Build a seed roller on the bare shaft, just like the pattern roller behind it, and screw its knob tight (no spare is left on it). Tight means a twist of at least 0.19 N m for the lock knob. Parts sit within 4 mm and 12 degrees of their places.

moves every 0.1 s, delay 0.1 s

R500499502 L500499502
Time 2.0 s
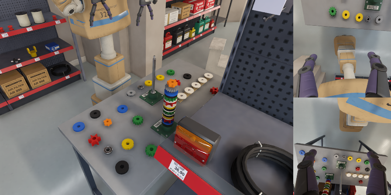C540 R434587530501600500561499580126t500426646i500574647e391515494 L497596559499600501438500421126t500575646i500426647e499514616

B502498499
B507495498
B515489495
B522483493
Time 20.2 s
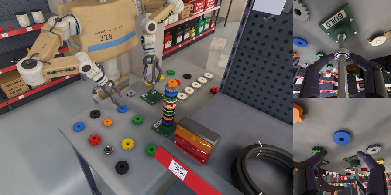C540 R464668446550586506488500599075t500454646i500546647e384600414 L510655473514586451596500528034t500525645i500475646e537565533

L499523502
L500520502
L500517502
L500512502
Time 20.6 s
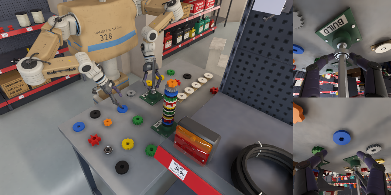C540 R464668446550586506488500599075t500454646i500546647e384600414 L510666473514586451596500528034t500525645i500475646e537573531

L500509502
L500506502
hold
hold
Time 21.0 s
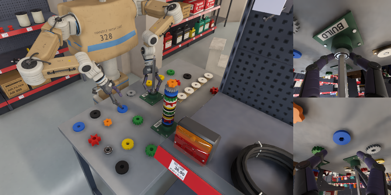C540 R464668446550586506488500599075t500454646i500546647e384600414 L510670473514586451596500528034t500525645i500475646e538577530

L500499501
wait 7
Lt500484495i500525491
Lt500492498i500512497
Lt500501500i500500501
Lt500502500i500498500
Lt500504500i500496500
Lt500508500i500492499
Lt500509500i500491500
Lt500506500i500494500
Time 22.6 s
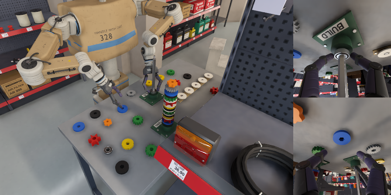C540 R464668446550586506488500599075t500454646i500546647e384600414 L510671473514586451596500528044t500530645i500470646e538577530

hold
L499497504
L498495508t500500501
L496492513
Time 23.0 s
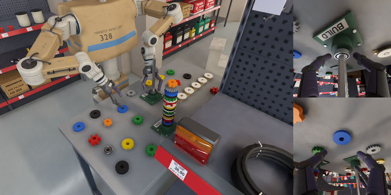C540 R464668446550586506488500599075t500454646i500546647e384600414 L510670473514586451596500528055t500536645i500465646e538577530

L494490518
L493488521
L494486523
L494486523
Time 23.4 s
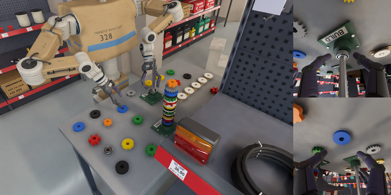C540 R464668446550586506488500599075t500454646i500546647e384600414 L508667479514586451596500528055t500536646i500465646e538574531

L494487522
L495490516
hold
hold
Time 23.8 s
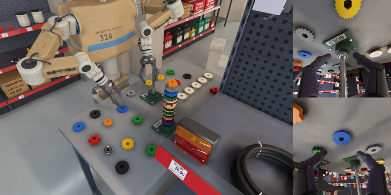C540 R464668446550586506488500599075t500454646i500546647e384600414 L506662487514586451596500528055t500536646i500465646e538569532

hold
L501499503t500501500i500499501
L508499506t500503500i500497501
L517500510
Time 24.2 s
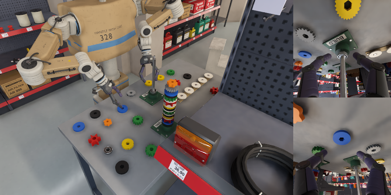C540 R464668446550586506488500599075t500454646i500546647e384600414 L506662488514586451596500528055t500536646i500464646e538569532

L527501515500501500500e528502531
L534501519500503500500
L539501520499504500500
L540502520499504500500
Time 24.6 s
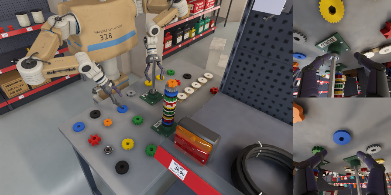C540 R464667446550586506488500599075t500454646i500546647e384599414 L516662493514586451597500526060t500539646i500462647e548570543

L541501520500505500500
L541501520500506500500
L540501520500506500500
L538502520500505500500e507505550
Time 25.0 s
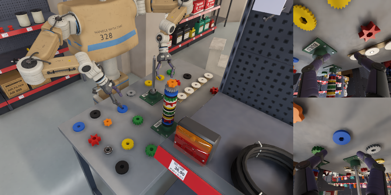C540 R464668446550586506488500599075t500454646i500546647e383599414 L532663500510586450598500520060t500539646i500462647e560574569

L536505519500504500500
L532507516
L520511511
L508512505500501500500
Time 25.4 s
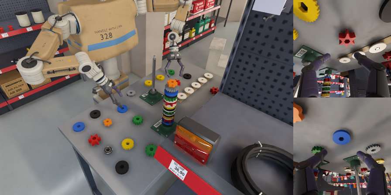C540 R464668446550586506488500599075t500454646i500546647e383599414 L548666508507586450599500514060t500539646i500462647e561577587

L501508501
hold
hold
hold
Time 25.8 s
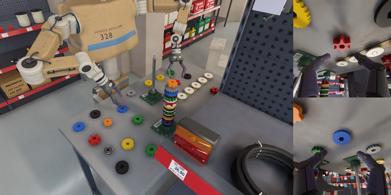C540 R464668446550586506488500599075t500454646i500546647e383599414 L550670509507586450599500513060t500539646i500462647e561579589

hold
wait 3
R500504500
R500510499
R500516499500499500500
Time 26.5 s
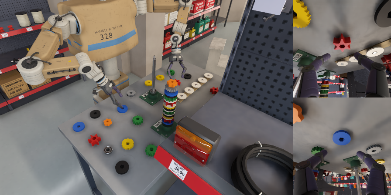C540 R465669446550586506488500599075t500454646i500546647e383600414 L550670509507586450599500513060t500539646i500462647e561579589

R500519499
R500519500
R500518500499500500500
R500515500
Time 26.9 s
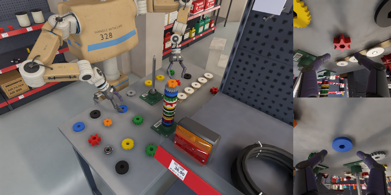C540 R465677445550587506487500599075t500454646i500546647e382604415 L550670509507586450599500513060t500539646i500462647e561579589

R500512500
R499506501
hold
hold
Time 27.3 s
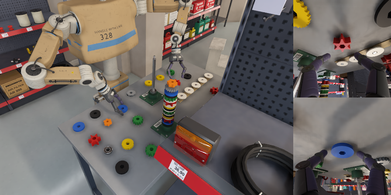C540 R465681445550587506487501599075t500454646i500546647e382607416 L550670509507586450599500513060t500539646i500462647e561579589

hold
hold
R500500501
hold
hold
L499499500
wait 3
Rt500512500i500488500
hold
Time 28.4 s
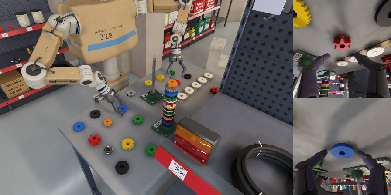C540 R465682445550587506487500599075t500454646i500546647e382607417 L550670508507586450599500513060t500539646i500462647e561579588

Rt500512500i500488500
Rt500505500i500495500
Ri500493499
Rt500512497i500479496
Rt500521494i500467490
Rt500523493i500465489
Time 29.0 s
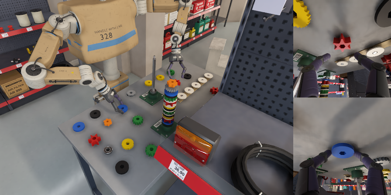C540 R465682445550587506487500599054t500466646i500536646e382607417 L550670508507586450599500513060t500539646i500462647e561579588

Rt500524493i500464489
hold
Ri500464489
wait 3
R499492500
R500483501
R501474502
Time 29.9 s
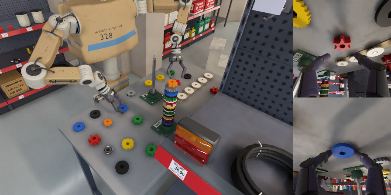C540 R465681445550587506487501599052t500467646i500536646e382607416 L550670508507586450599500513060t500539646i500462647e561579588

R503468503
R507462505500502500500t500491503i500510503
R512458508500504500500
R497509499500499500500
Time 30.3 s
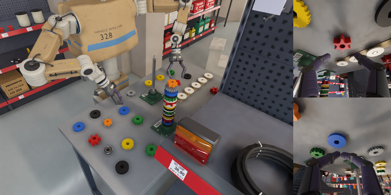C540 R467669446550586505488501599006t500485641i500508639e386601414 L550670508507586450599500513060t500539646i500462647e561579588

hold
hold
hold
hold
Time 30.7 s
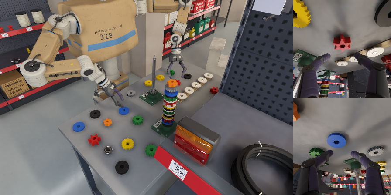C540 R466671446550586506487500599044t500469646i500530646e384603415 L550670509507586450599500513060t500539646i500462647e561579589

R501502497500499500500t500491500i500508500
R502506494500497500500t500486500i500514500
R503509491500496500500
R503511491500495500500t500493500i500508500
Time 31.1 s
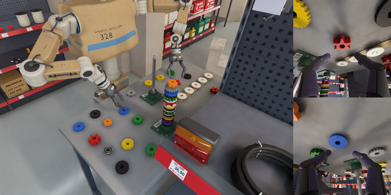C540 R467672445550586507486500599059t500461646i500537646e383603415 L550670509507586450599500513060t500539646i500462647e561579588

R502513493
R501514496500498500500
R500513499
R499510500
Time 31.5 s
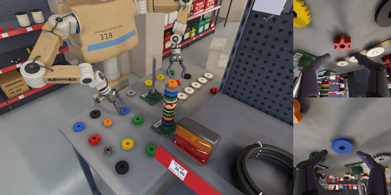C540 R468678442549587510481500598073t500455646i500544646e383605416 L550670508507586450599500513060t500539646i500462647e561579588

R499506500
R499504500
R499502501
R499502501
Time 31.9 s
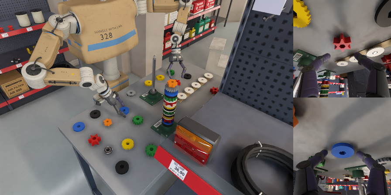C540 R468682441549587510480500598073t500455646i500545646e383607416 L550670508507586450599500513060t500539646i500462647e561579588

hold
hold
Rt500506500i500494501
Rt500512500i500488501
hold
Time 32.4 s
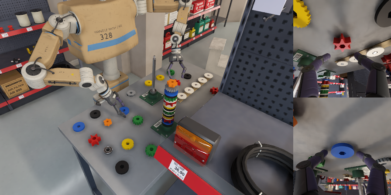C540 R468682441549586510480500598073t500455646i500544646e383607417 L550670508507586450599500513060t500539646i500462647e561579588

Rt500512500i500488500
Rt500505500i500488500
Rt500501499i500497499
Rt500504499i500492499
Rt500508498i500487498
Rt500509498i500486498
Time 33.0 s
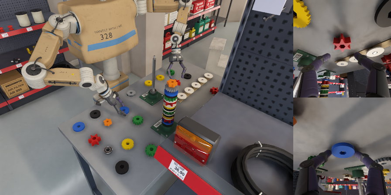C540 R468682441550586510480500598055t500466646i500538646e383607416 L550670509507586450599500513060t500539646i500462647e561579588

Rt500510498i500485498
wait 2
R498500500
R498499500
R498497500
R498495500
R499493501
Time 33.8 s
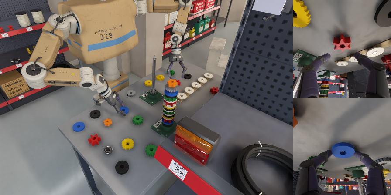C540 R468681441549587510481500598054t500466646i500538646e383607416 L550670508507586450599500513060t500539646i500462647e561579588

R499493501
R500492500
R500492500
hold
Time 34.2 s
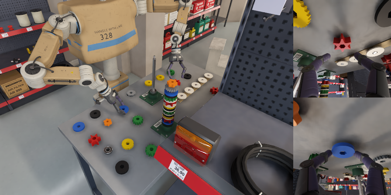C540 R468679441549587510481500598054t500466646i500538646e383606416 L550670508507586450599500513060t500539646i500462647e561579588

R499497501
hold
hold
R499492501
R500484501e504490496
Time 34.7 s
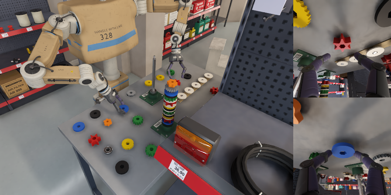C540 R468678441549587510481500598054t500466646i500538646e383605416 L550670508507586450599500513060t500539646i500462647e561579588

R502477502
R505473505
R508468508500502500500
R511464510500503500500
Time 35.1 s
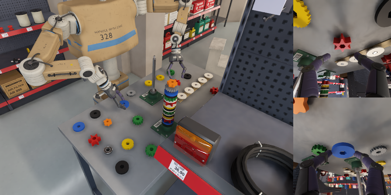C540 R469670442549586510481500598054t500466646i500538646e385601414 L550670508507586450599500513060t500539646i500462647e561579588

R514460512500505500500
R515458513500506501500e536473496
R516456513500507501500e538460498
R516455514500508500500e536448500
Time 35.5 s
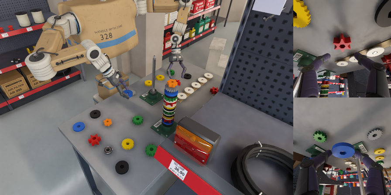C540 R475652447550586506488500599054t500466646i500538646e395593412 L550670508507586450599500513060t500539646i500462647e561579588

R516455514500509500500e534441506
R515456513500509500500e529439512
R515455512500509501500e524441517
R515455512500509501500e520445521
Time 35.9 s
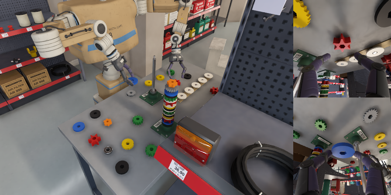C540 R482635451551586499501501600054t500466646i500538646e409570414 L550670509507586450599500513060t500539646i500462647e561579588

R515455512500509500500e516448524
R515455513500508500500
R516456514501508500500e511459527
R518460515501507500500e511463530
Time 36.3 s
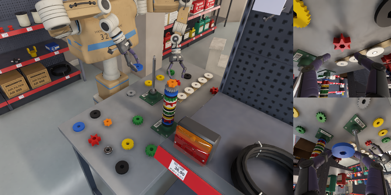C540 R489616456550587493513501599054t500466646i500538646e416548424 L550670509507586450599500513060t500539646i500462647e561579588

R524467519500507500500
R530475523500506500500
R532487524
R530495524500501499500
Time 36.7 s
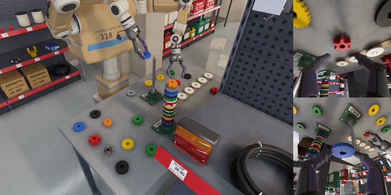C540 R498605463548587489522500598054t500466646i500538646e424536437 L550670509507586450599500513060t500539646i500462647e561579588

R524501520
R518504515
R510508509
R503510504
